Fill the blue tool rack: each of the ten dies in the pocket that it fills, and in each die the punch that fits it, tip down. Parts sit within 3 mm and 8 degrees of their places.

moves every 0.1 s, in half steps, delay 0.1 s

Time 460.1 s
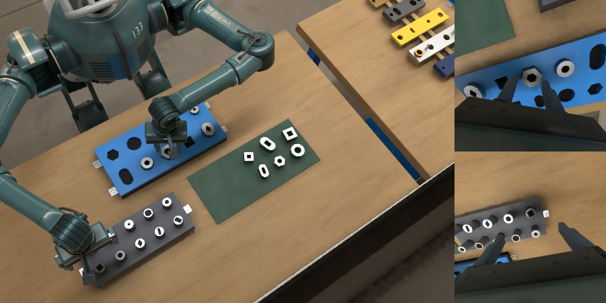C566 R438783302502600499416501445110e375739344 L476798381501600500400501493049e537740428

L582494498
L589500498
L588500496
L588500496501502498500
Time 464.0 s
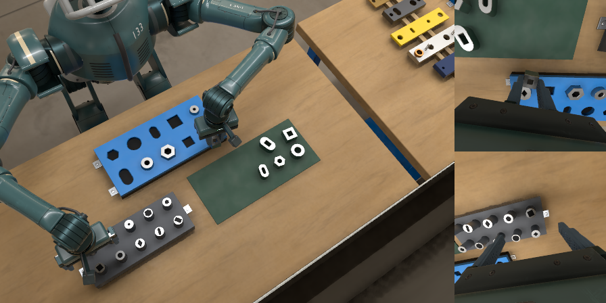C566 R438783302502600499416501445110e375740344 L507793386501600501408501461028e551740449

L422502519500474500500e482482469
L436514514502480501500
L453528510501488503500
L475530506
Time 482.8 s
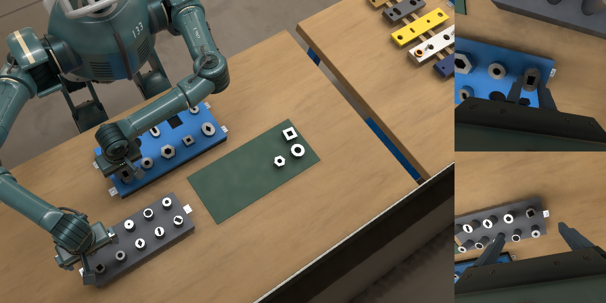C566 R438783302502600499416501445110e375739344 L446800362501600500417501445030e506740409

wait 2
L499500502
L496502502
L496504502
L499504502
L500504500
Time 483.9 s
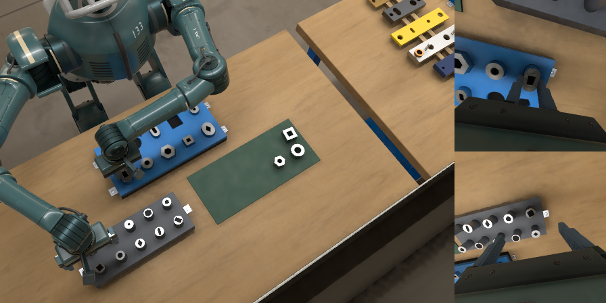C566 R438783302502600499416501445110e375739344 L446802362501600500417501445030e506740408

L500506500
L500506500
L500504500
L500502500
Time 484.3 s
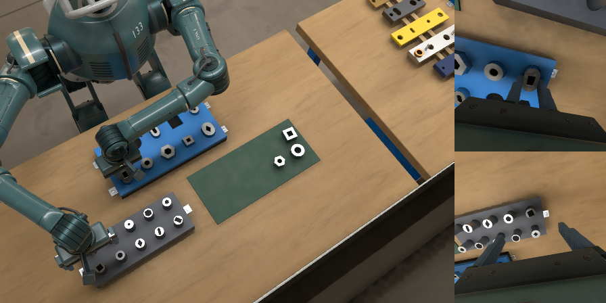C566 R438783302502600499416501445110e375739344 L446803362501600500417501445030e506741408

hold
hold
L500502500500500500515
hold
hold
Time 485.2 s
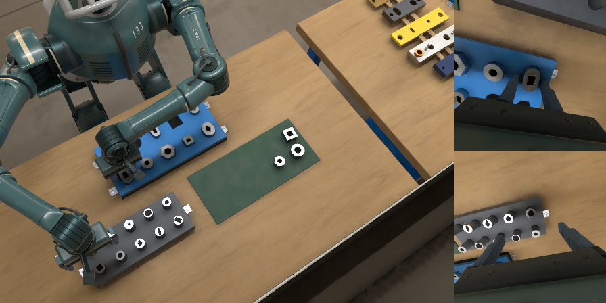C566 R438783302502600499416501445110e375739344 L446803362501600501417501445045e506741408

L522460502
L544464505
L571480507500498500500
L590496512502496501500
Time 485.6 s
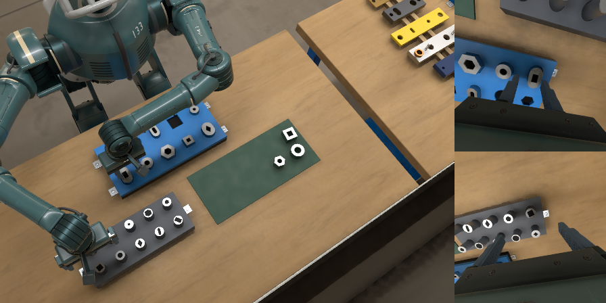C566 R438783302503600499416501445110e375739344 L450796363501600500417501445045e510738410

L596500514502494501500
L593500514501492498500
L591500513501492498500
L591500510500492500500
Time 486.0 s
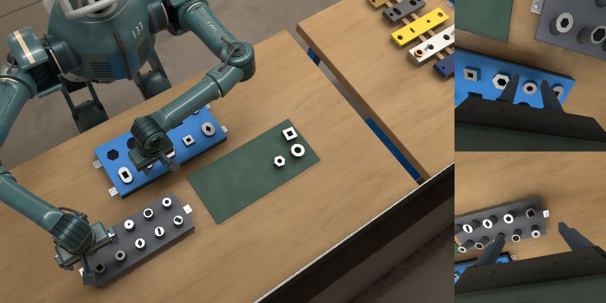C566 R438783302502600499416501445110e375739344 L469796365501600501419501441045e524738418

L593502510500492500500
L592502511500492500500e548498544
L592500511501492498500
L592498511501492498500
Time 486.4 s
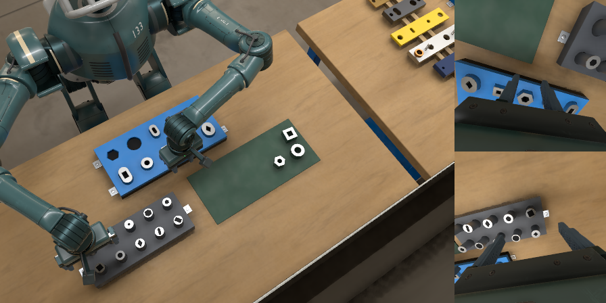C566 R438783302503600499416501445110e375739344 L489796367501600501423501437045e536739428

L592498511500492500500
L594500512500490500500
L594502512500490500500
L594502512502492501500
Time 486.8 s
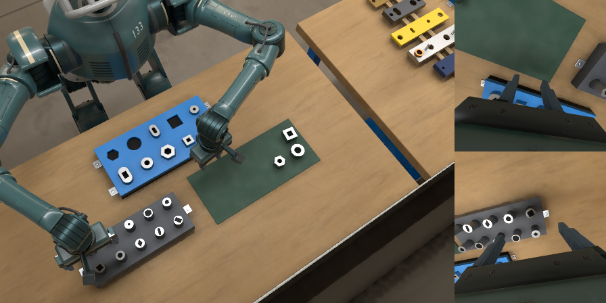C566 R438783302502600499416501445110e375739344 L509796370501600501427501432045e544740437

L591500513500492500500
L591500513501492498500
L591500513501492498500
L592502511500492500500
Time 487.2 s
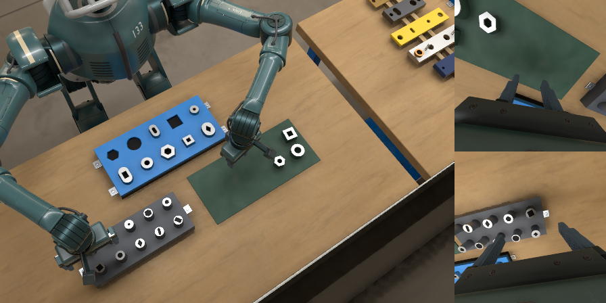C566 R438783302502600499416501445110e375739344 L529796373500600501431501427045e550742446

L592502511500492500500
L592506511500494500500e509502520
L590512512
L568528508
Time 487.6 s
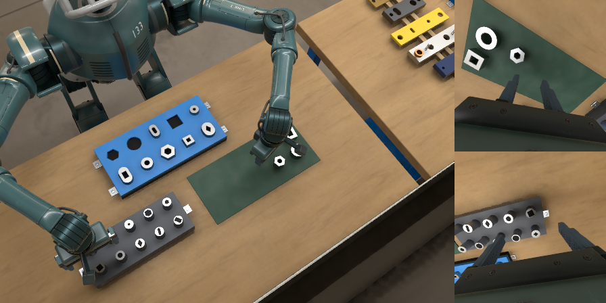C566 R438783302502600499416501445110e375739344 L548797375500600502435501424045e552743451

L537550505
L513554501
L503540499
L500520500
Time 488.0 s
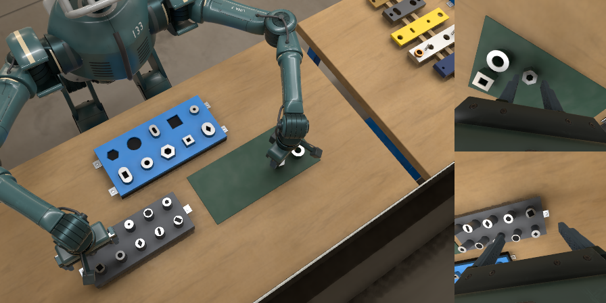C566 R438783302502600499416501445110e375739344 L558805376500600502435501424045e553747452

L498508499
hold
hold
hold
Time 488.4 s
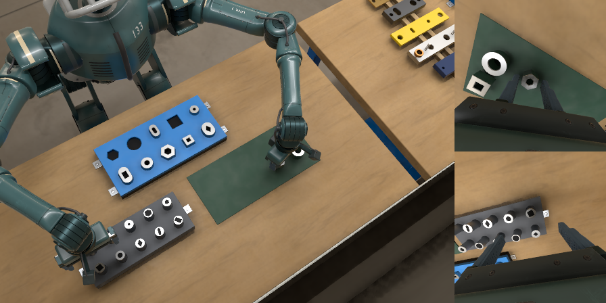C566 R438783302502600499416501445110e375739344 L558808376500600501435501424045e553748452

L500500500500500500460
L500500500500500500460
L500500500500500500461
hold
hold
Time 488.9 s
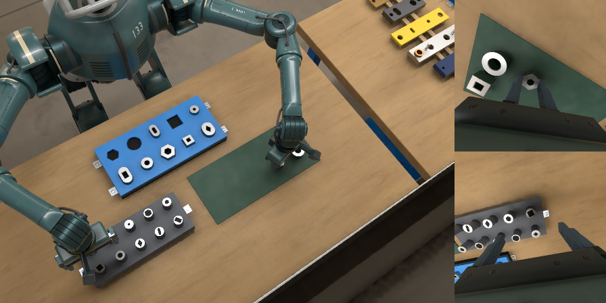C566 R438783302502600499416501445110e375739344 L558808376500600501435501424031e553748452

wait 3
L500490500
L500478500
L500454500
L493438500
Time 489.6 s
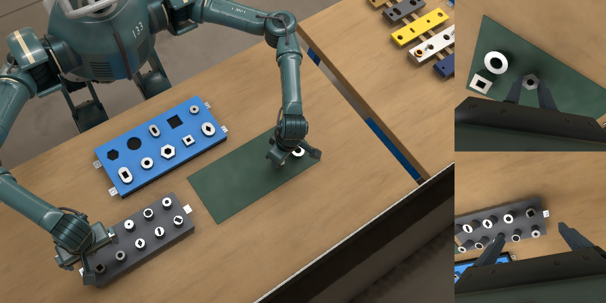C566 R438783302502600499416501445110e375739344 L558805376500600501435501424031e553747452

L468440501
L441458500501498498500
L420476499
L410490500500496500500e494484494
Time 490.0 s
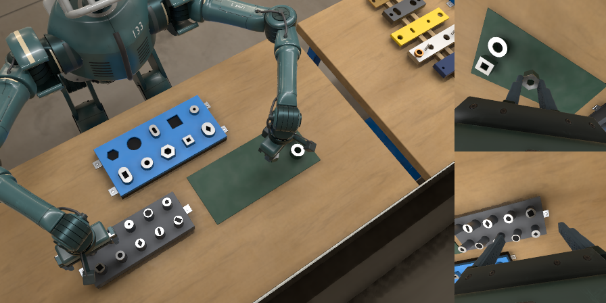C566 R438783302502600499416501445110e375739344 L549794376501600501436502423031e553743452

L406498502499494502500
L405500501500494500500
L405500501502494501500
L406498499502494501500
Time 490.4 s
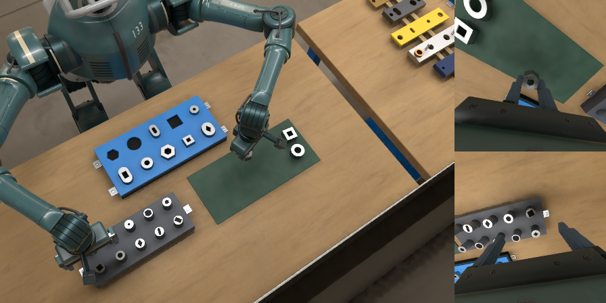C566 R438783302502600499416501445110e375739344 L530794376501600501439502421031e551740450

L405498501499494502500
L406500499499494502500
L407500500500494500500e476486463
L406500499500494500500
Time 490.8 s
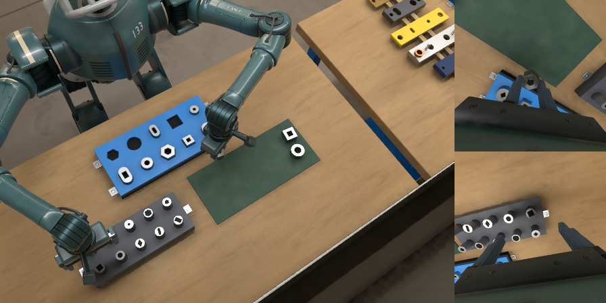C566 R438783302502600499416501445110e375739344 L510794376500600501443501418031e548739444

L405498501500494500500
L408500503500494500500
L406500502500494500500
L407500500499494502500
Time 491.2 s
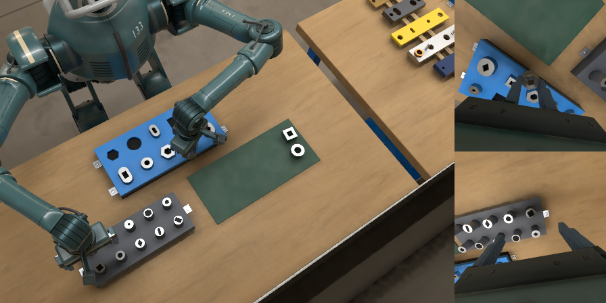C566 R438783302502600499416501445110e375739344 L490794377501600501447502416031e541736434

L407500500499494502500e452486456
L407500500500494500500
L406498502500494500500
L407498500500494500500
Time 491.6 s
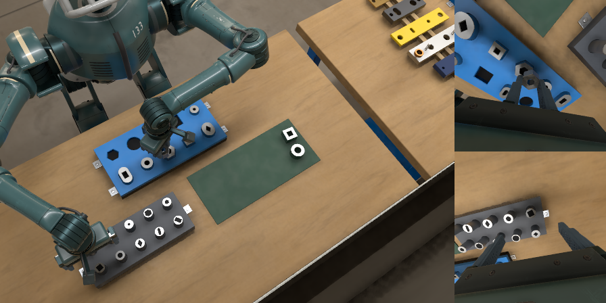C566 R438783302502600499416501445110e375739344 L470794377501600502450502413031e531734425

L408498499500494500500
L406500499500494500500
L406500499499494502500
L410502500
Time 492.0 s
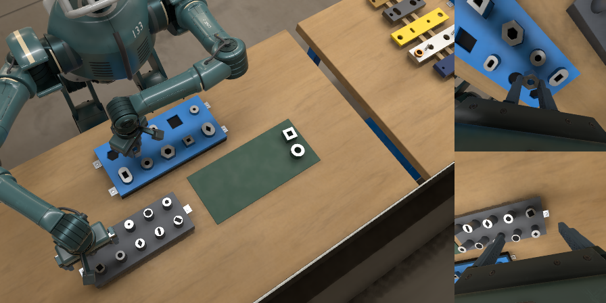C566 R438783302502600499416501445110e375739344 L450794377501600502454502411031e517732415

L426514500
L445528501
L471530501
L490526501
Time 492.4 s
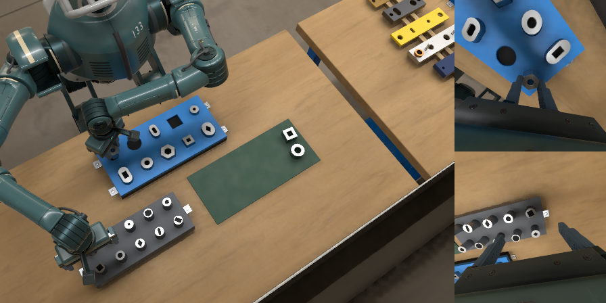C566 R438783302502600499416501445110e375739344 L436798377501600501455502411031e504734410

L502514501
hold
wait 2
L497500501
L496500502
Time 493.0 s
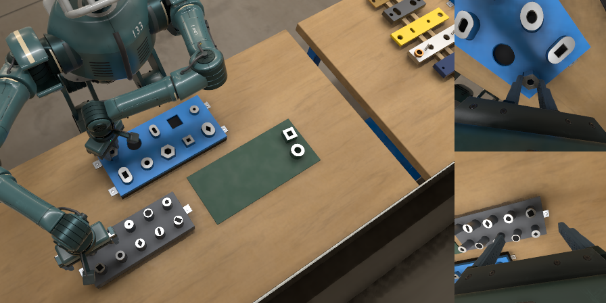C566 R438783302502600499416501445110e375739344 L436801377501600501455501411031e504736409

L496502502
L496502502
L497504501
L499506502
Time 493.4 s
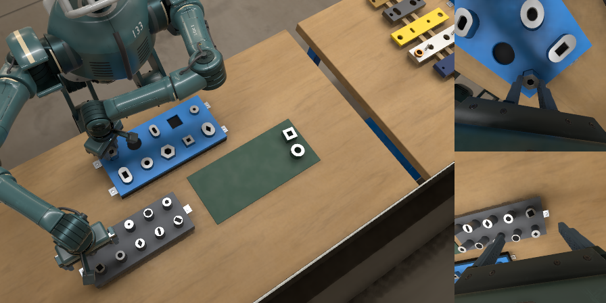C566 R438783302502600499416501445110e375739344 L435801377501600501455501411031e503736409

L500506500
L500506500
L500506500e497496501
L500506500
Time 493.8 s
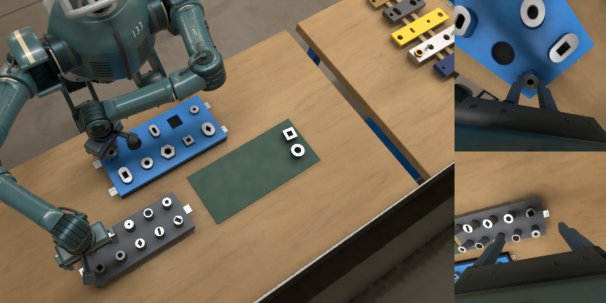C566 R438783302502600499416501445110e375739344 L435802378501600501455502411031e503736408

L500506500
L500504500
L500504500
hold
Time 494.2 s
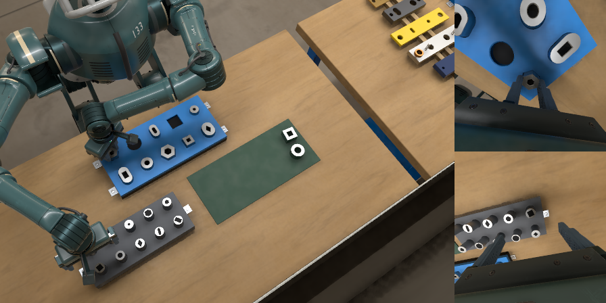C566 R438783302502600499416501445110e375739344 L435804378501600501455501411031e503736409

L500502500
hold
hold
L500502500500500500524
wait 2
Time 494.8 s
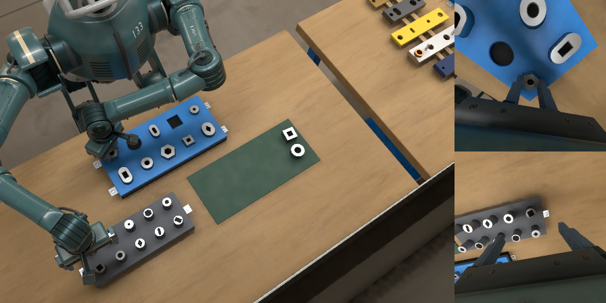C566 R438783302502600499416501445110e375739344 L435804378500600501455501411032e503736409

hold
hold
hold
L500494500
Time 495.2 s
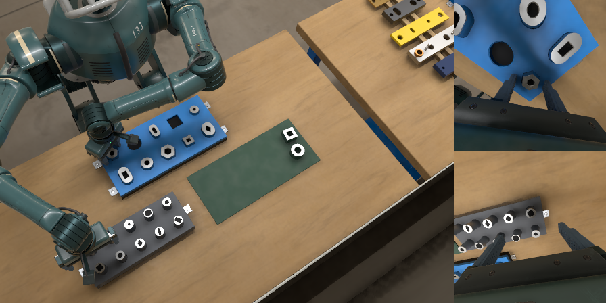C566 R438783302502600499416501445110e375739344 L435804378500600501455501411055e503736408

L500486500
L507472500
L516456501
L539458501
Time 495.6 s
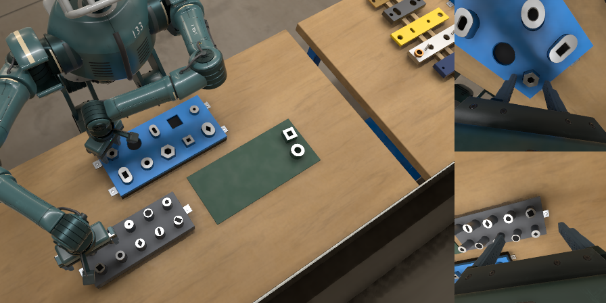C566 R438783302502600499416501445110e375739344 L436800378500600501455501411055e503735409

L566478504500502500500
L587494505500504500500
L591500506501508498500
L591500506501510498500
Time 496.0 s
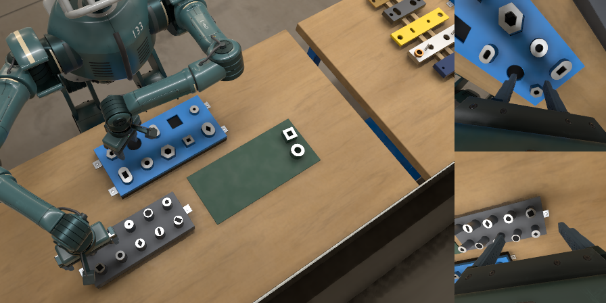C566 R438783302502600499416501445110e375739344 L450796378500600501453501411055e514733414

L589502505500512500500
L591500503500512500500
L592500501500512500500
L592500504501512498500
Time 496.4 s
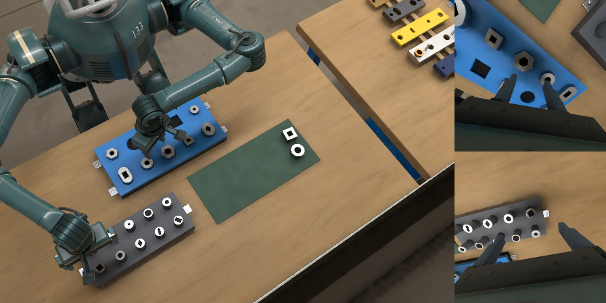C566 R438783302502600499416501445110e375739344 L469796379500600501446501416055e529734423

L591500506501512498500e550504551
L591500506500512500500
L589500505500512500500
L589502505500512500500
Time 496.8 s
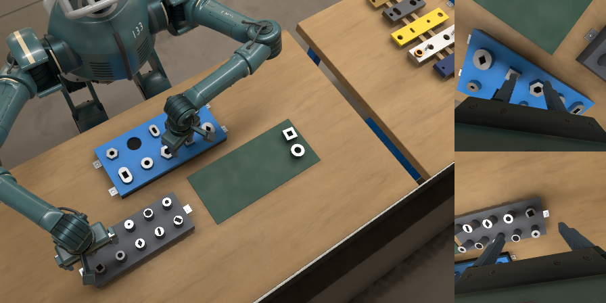C566 R438783302503600499416501445110e375739344 L489796380500600501439501421055e541736434

L591502506501512498500
L591500506501512498500
L591500506500512500500e527504548
L591500506500512500500
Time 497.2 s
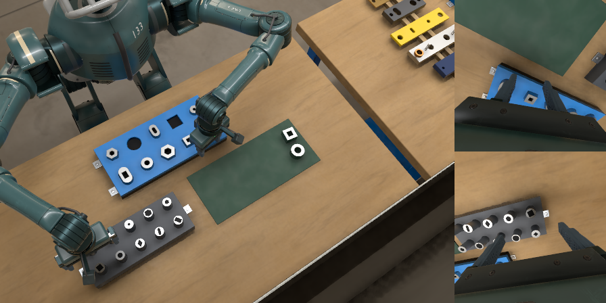C566 R438783302503600499416501445110e375739344 L508796382501600501432501427055e548739444

L589500505500512500500
L589500505501512498500
L589498505501512498500
L589498505500512500500
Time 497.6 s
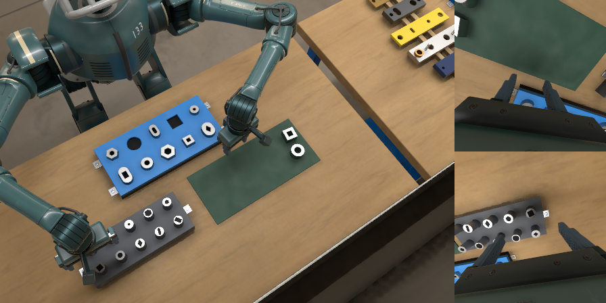C566 R438783302502600499416501445110e375739344 L527796383501600501425501433055e553741453

L589500505500512500500
L589500505498512499500
L591500506498512499500
L588502506500512500500
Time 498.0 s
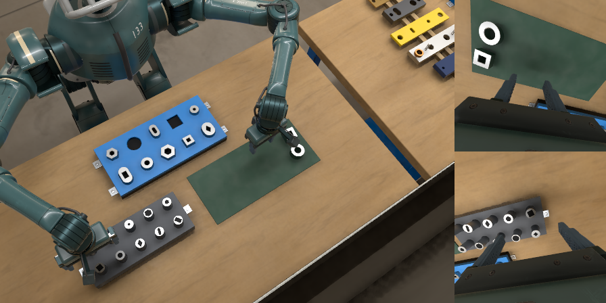C566 R438783302502600499416501445110e375739344 L546796384500600501420501440055e555743459

L591502506501510498500e501500506
L589506505501506498500
L587512505
L566530504
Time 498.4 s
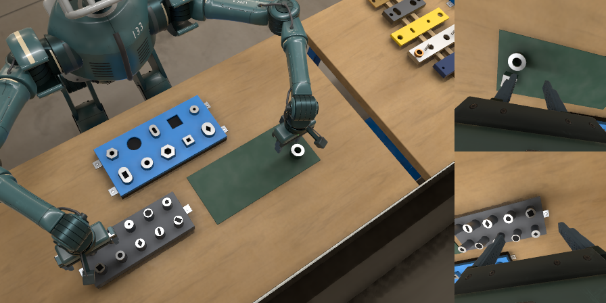C566 R438783302502600499416501445110e375739344 L565797385500600501416501445055e556744460

L535548501
L512552500
L503538499
L500522500
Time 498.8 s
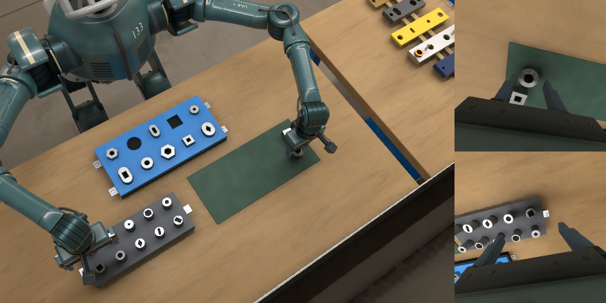C566 R438783302502600499416501445110e375739344 L572806386501600501416501445055e556748459

hold
hold
hold
L504498500
L507496500
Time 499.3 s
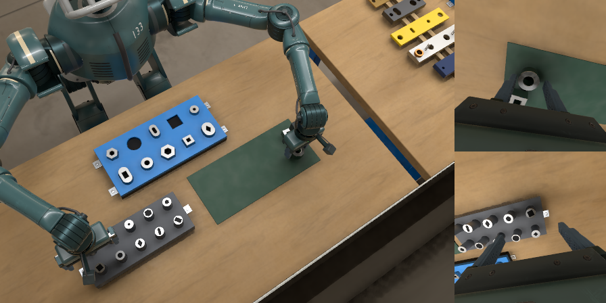C566 R438783302502600499416501445110e375739344 L572808386501600501416501445055e556749460

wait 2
L500500500
hold
L500500500500500500460
L500500500500500500460
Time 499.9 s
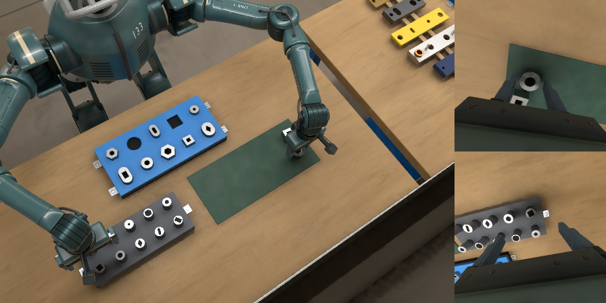C566 R438783302502600499416501445110e375739344 L573807386501600501416501445055e556749459

L500500500500500500460
L500500500500500500460
L500500500500500500490
L500500500500500500490
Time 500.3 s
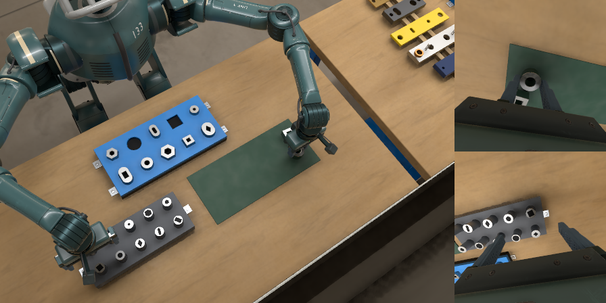C566 R438783302502600499416501445110e375739344 L573807386501600501416501445041e556749459

L500500500500500500490
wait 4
L500492500
L500478500
L498454499
L493440500
L467444500
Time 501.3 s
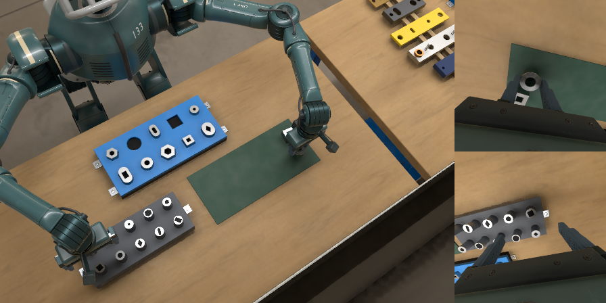C566 R438783302502600499416501445110e375739344 L573803386501600501416501445041e556747460

L436460500
L416478501e501482513
L411492502
L411500502
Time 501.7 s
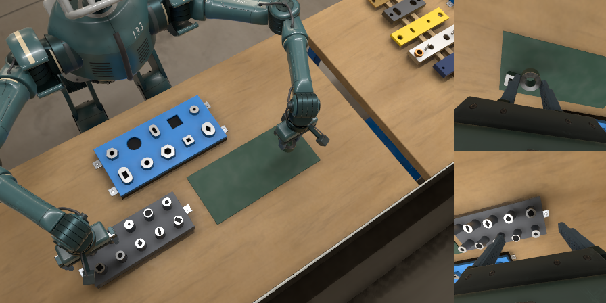C566 R438783302502600499416501445110e375739344 L561794386501600501416502445041e556743461

L409500501
L406498502
L406498502
L408498503e492488483
